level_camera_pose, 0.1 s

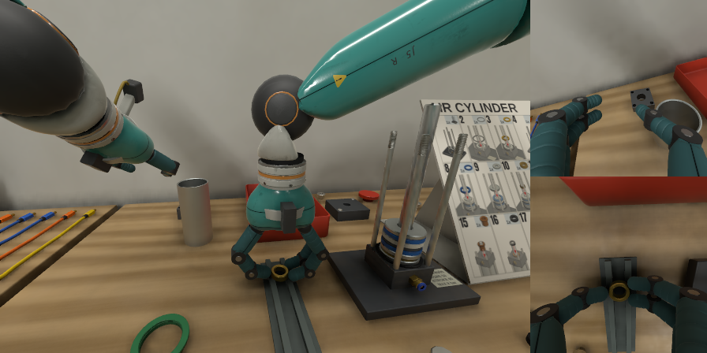R 21 230 244, 0 100 0, 99 0 15, 23, tips 0 -21 129, 12 19 130, -12 19 130. L -209 89 352, -15 53 83, 96 29 -1, 46, tips 0 32 146, 12 -31 147, -12 -31 147. Base. Head -9 17. Camera 241, 0 30 96, 100 0 0
R505557311500600500599500515023t500500500i500500500m500500500 L448522338485553583596529499046t500500500i500500500m500500500 B500500500 E500500

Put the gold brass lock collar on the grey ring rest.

R505558311500600500599500515029t500497500i500504500m500503500 L448522338485553583596529499037t500496500i500504500m500504500
